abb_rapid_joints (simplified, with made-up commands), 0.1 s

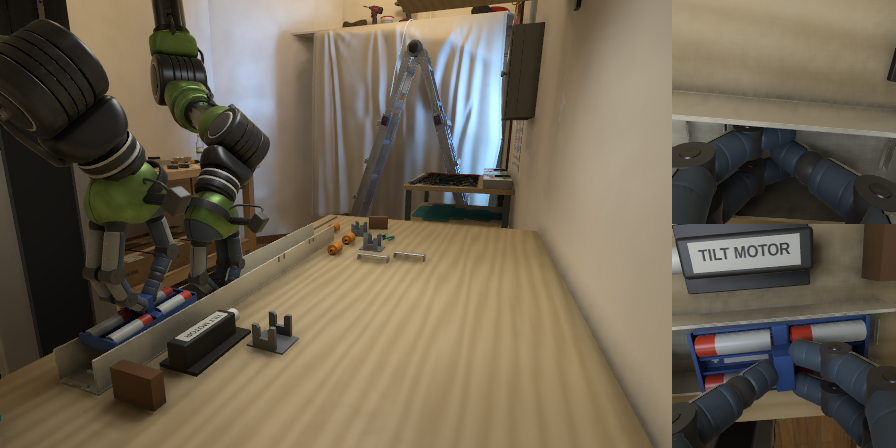R joints 8 -6 92 39 -93 81, 417 -197 68, 0 0 -100, 2 -100 0, 6, tips 0 -11 144, 12 12 146, -12 11 147. L joints -33 5 71 40 -58 107, 415 -66 16, 0 -1 -100, 2 -100 1, 0, tips 0 0 142, 12 -2 144, -12 1 144. Torso joints 826. Base. Camera 781 -494 246, -37 90 -22, 93 38 0
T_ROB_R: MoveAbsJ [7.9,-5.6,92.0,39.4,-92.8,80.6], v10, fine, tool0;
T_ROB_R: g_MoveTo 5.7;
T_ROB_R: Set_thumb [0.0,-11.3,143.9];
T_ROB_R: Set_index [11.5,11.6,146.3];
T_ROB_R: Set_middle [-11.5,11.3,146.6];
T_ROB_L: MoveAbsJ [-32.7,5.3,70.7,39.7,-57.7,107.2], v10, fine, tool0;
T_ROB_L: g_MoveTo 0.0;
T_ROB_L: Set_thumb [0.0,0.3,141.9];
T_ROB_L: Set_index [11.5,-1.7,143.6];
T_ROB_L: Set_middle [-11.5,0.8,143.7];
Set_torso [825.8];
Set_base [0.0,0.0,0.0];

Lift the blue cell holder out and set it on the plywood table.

T_ROB_R: MoveAbsJ [7.9,-5.8,94.6,39.5,-94.9,82.2], v150, fine, tool0;
T_ROB_R: g_MoveTo 0.0;
T_ROB_R: Set_thumb [0.0,10.6,131.8];
T_ROB_R: Set_index [11.5,-8.2,136.7];
T_ROB_R: Set_middle [-11.5,-9.7,136.6];
T_ROB_L: MoveAbsJ [-32.7,5.6,69.1,40.0,-56.9,106.5], v80, fine, tool0;
T_ROB_L: g_MoveTo 0.5;
T_ROB_L: Set_thumb [0.0,-17.8,130.2];
T_ROB_L: Set_index [11.5,11.5,136.7];
T_ROB_L: Set_middle [-11.5,15.6,135.8];
Set_base [-0.1,0.0,0.0];
